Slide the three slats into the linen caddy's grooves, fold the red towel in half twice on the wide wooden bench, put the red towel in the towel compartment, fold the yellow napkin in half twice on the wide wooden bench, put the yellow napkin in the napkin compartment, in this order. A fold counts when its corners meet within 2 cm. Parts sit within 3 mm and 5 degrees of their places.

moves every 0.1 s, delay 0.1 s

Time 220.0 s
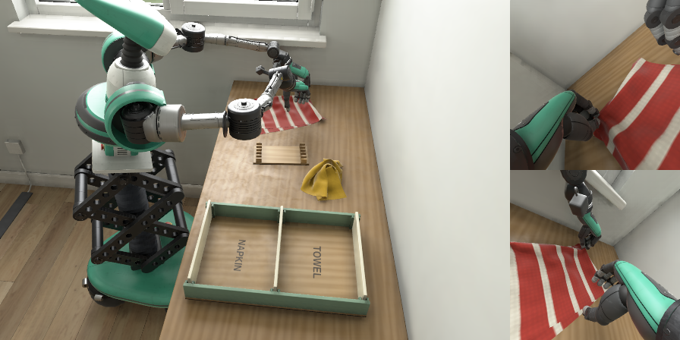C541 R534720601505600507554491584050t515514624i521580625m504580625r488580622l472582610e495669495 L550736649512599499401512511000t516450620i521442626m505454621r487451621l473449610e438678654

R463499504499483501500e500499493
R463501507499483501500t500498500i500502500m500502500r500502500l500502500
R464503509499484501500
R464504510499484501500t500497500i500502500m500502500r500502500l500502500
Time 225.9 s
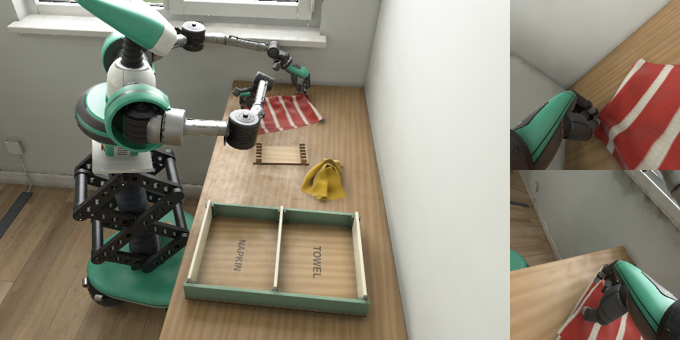C541 R493737608500600501452500588038t515510624i515583626m506543574r490541566l479539560e493684506 L550736649512599499401512511000t516450620i521442626m505454621r487451621l473449610e438677654

R499500500
R499501500499500499500
R499503500
R499504500498500499500
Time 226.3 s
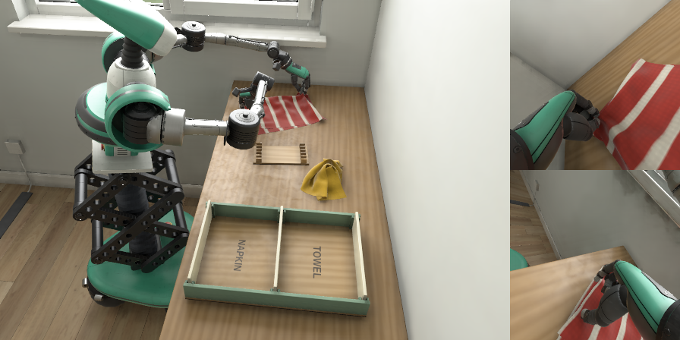C541 R493738608501600499452501588040t515509624i515584625m506544574r490540566l479539559e493684506 L550736649512599499401512511000t516450620i521442626m505454621r487451621l473449610e438677654

R498505500
R498504500498500499500
R498504500
R499502500
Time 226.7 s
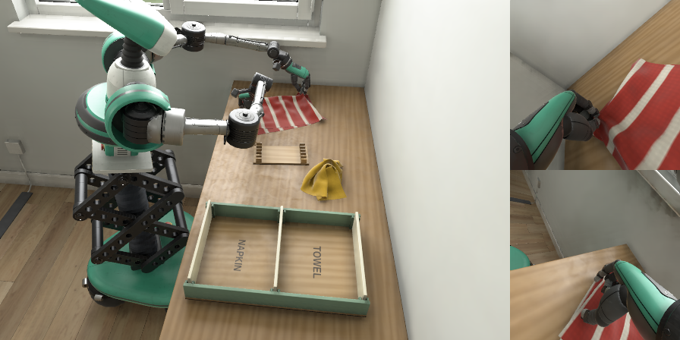C541 R493740608502600497452504588040t515509624i515584625m506544574r490540566l479539559e493684507 L550736649512599499401512511000t516450620i521442626m505454621r487451621l473449610e438677654

hold
R499501499
R499501500499500500500
hold
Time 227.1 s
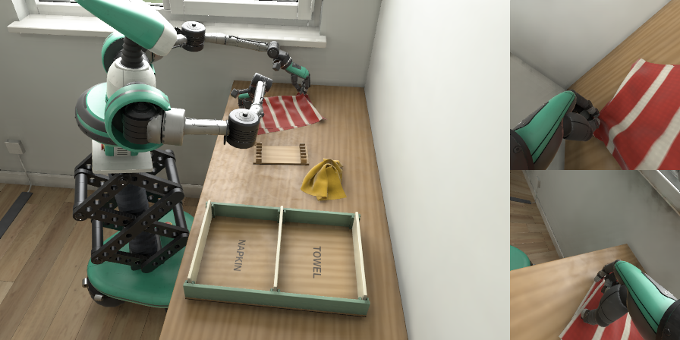C541 R492740608502600497452504588039t515509624i515584625m506544574r490540566l479539559e493684507 L550736649512599499401512511000t516450620i521442626m505454621r487451621l473449610e438677654

hold
R501501500501500500500i499500500
R503501501
R502502501
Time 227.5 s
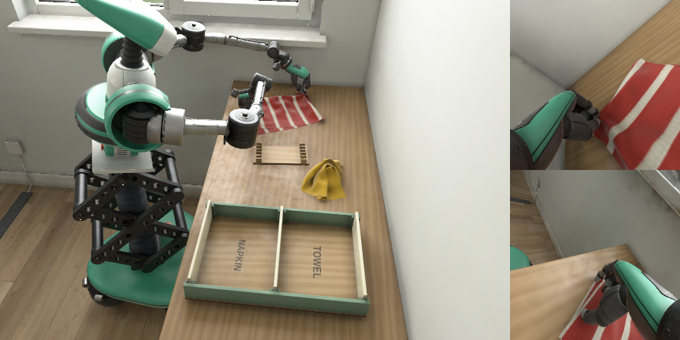C541 R493740608502600498452503588040t515509624i515584625m506544574r490540566l479539559e493684507 L550736648512599499401512511000t516450620i521442626m505454621r487451621l473449610e438677654

Ri500501500
R500502500
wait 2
R501502499t499498500i500503500
R501502498t499497500i500505500
R501502498t499496500i500506500
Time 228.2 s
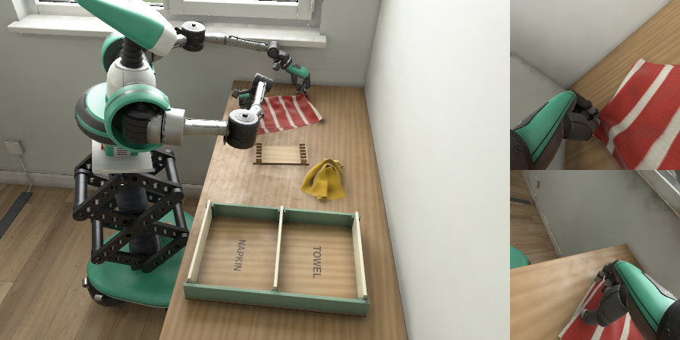C541 R493740608502600498452503588042t515508624i515585625m506544574r490540566l479539559e493685507 L550736648512599499401512511000t516450620i521442626m505454621r487451621l473449610e438677654

R501502498
R501502498t500495500i501507500
R501502498i501507500
R501503498t500496500i501509500
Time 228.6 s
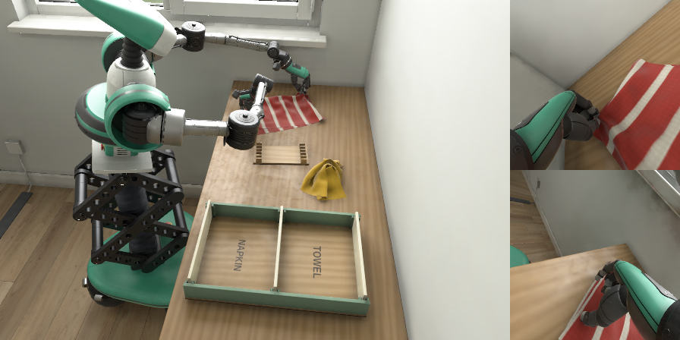C541 R494740607502600498452502588048t515504624i515590625m506544574r490540566l479539559e493685506 L550736648512599499401512511000t516450620i521442626m505454621r487451621l473449610e438677654

R501503497t500497500i501508499
R501503497t500497500i500507499
R501502498
R500502499
